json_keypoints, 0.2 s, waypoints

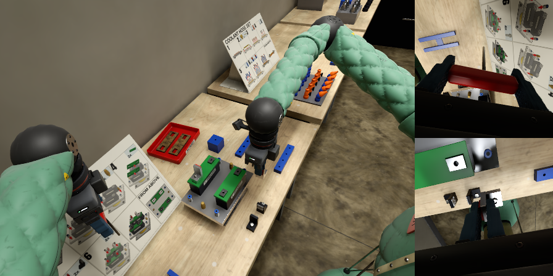R 537 -16 159, 0 0 -100, 0 -100 0, 10. L 755 349 279, 0 -1 -100, 91 -42 1, 83. Base. Camera 376 408 738, 45 -56 -70, -83 -54 -11
{"right": {"points": [536.5, -16.1, 279.2, 536.8, -1.2, 159.2, 536.6, -31.0, 159.2]}, "left": {"points": [754.2, 349.7, 399.3, 801.5, 327.3, 279.7, 707.9, 370.8, 279.0]}, "base": [0.0, 0.0, 0.000]}

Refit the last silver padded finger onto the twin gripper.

{"right": {"points": [574.0, -7.6, 315.9, 574.4, 2.3, 195.9, 574.3, -17.7, 195.9]}, "left": {"points": [754.0, 349.2, 399.7, 790.8, 331.8, 279.9, 718.2, 365.6, 279.5]}}
